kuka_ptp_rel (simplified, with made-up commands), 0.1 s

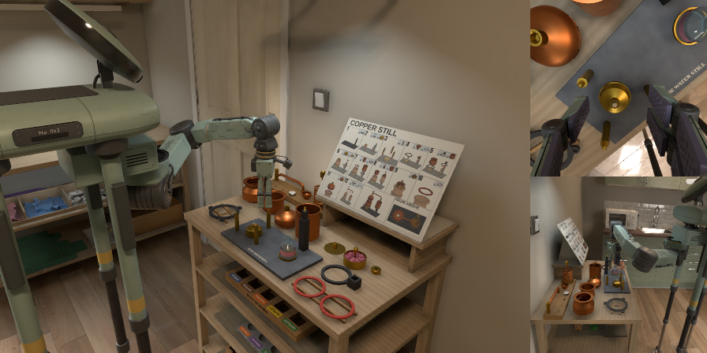R joints -51 98 70 124 -108 -101 148, 589 -78 157, -1 -1 -100, -70 -72 1, 60. Torso joints 621. Base. Camera -121 -1011 715, 56 74 -38, 80 -61 0

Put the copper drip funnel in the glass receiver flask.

PTP_REL {A1 0.15, A2 0.52, A3 1.21, A4 -3.30, A5 0.57, A6 0.30, A7 -3.43}
GRIP(62.0)
